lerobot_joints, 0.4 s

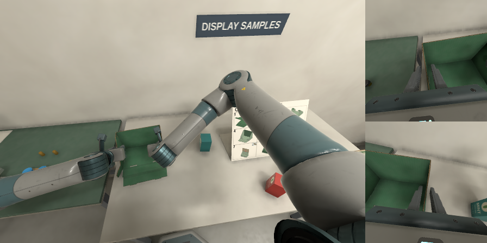R joints 88 9 -123 119 28 -87 126, 586 3 87, 72 2 -69, 3 -100 0, 26. L joints 54 50 -83 133 11 -85 86, 585 226 98, 73 2 -68, 3 -100 0, 34. Torso joints 805. Base. Head -11 45. Camera 136 -14 683, 69 -14 -71, -20 -98 0
{"right_j1.pos": 87.5, "right_j2.pos": 9.2, "right_j3.pos": -123.4, "right_j4.pos": 119.4, "right_j5.pos": 28.0, "right_j6.pos": -86.8, "right_j7.pos": 126.2, "right_grip.pos": 20, "left_j1.pos": 53.6, "left_j2.pos": 50.0, "left_j3.pos": -83.5, "left_j4.pos": 132.6, "left_j5.pos": 11.2, "left_j6.pos": -84.8, "left_j7.pos": 85.5, "left_grip.pos": 26, "t1.pos": 805.4, "forward.pos": 0.0, "left.pos": 0.0, "turn_left.pos": 0.0, "pan.pos": -11.4, "tilt.pos": 44.7}

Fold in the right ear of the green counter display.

{"right_j1.pos": 92.2, "right_j2.pos": 11.8, "right_j3.pos": -119.5, "right_j4.pos": 121.9, "right_j5.pos": 45.5, "right_j6.pos": -77.8, "right_j7.pos": 115.8, "right_grip.pos": 20, "left_j1.pos": 63.0, "left_j2.pos": 52.1, "left_j3.pos": -79.1, "left_j4.pos": 133.7, "left_j5.pos": 38.3, "left_j6.pos": -84.5, "left_j7.pos": 74.3, "left_grip.pos": 26, "t1.pos": 806.4, "forward.pos": 0.0, "left.pos": -0.2, "turn_left.pos": 0.0, "pan.pos": -11.3, "tilt.pos": 44.7}
